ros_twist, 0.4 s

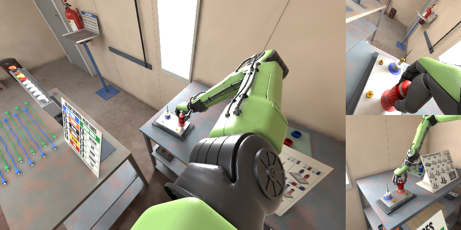R 374 -508 940, 0 -2 -100, 98 -21 1, 36, tips 14 20 124, 24 71 125, 6 72 124, -10 42 56. Base. Head -52 50. Camera 95 -59 1586, 40 -51 -77, -79 -61 0

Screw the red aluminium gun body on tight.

twist: {linear: {x: 0.000, y: 0.000, z: 0.004}, angular: {x: 0.05, y: -0.02, z: -0.58}}
gripper: {position: 0.021}
thumb: {thumb_x: 0.000, thumb_y: 0.000, thumb_z: 0.000}
index: {index_x: 0.000, index_y: 0.000, index_z: 0.000}
middle: {middle_x: 0.000, middle_y: 0.000, middle_z: 0.000}
ring: {ring_x: 0.000, ring_y: 0.000, ring_z: 0.000}
cmd_vel: {linear: {x: 0.000, y: 0.000}, angular: {z: 0.000}}
head: {pan: 0.00, tilt: 0.00}
